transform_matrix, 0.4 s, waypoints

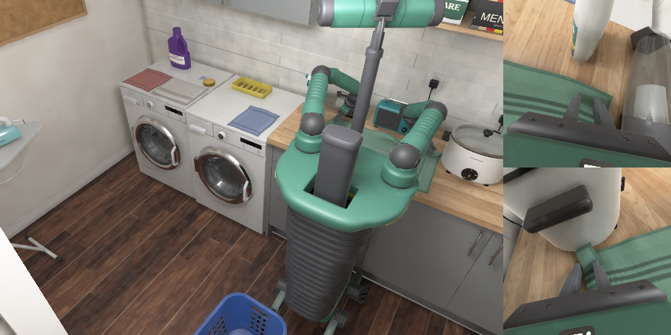R 622 -259 941, 10 -67 -73, -99 0 -14, 26. L 619 276 944, 13 42 -90, 99 0 14, 26. Base. Camera -1240 -322 2205, 64 40 -66, 54 -84 1
right matrix: -0.093 -0.990 0.103 0.622 -0.742 0.000 -0.671 -0.259 0.664 -0.139 -0.734 0.941; gripper: 0.026
left matrix: -0.059 0.990 0.127 0.619 0.907 0.000 0.422 0.276 0.418 0.140 -0.898 0.944; gripper: 0.026
base: 0.000 0.000 0.000

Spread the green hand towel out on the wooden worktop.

right matrix: -0.093 -0.990 0.103 0.630 -0.742 0.000 -0.671 -0.250 0.664 -0.139 -0.734 0.951; gripper: 0.040
left matrix: -0.060 0.990 0.127 0.624 0.907 0.000 0.422 0.271 0.418 0.140 -0.898 0.953; gripper: 0.040
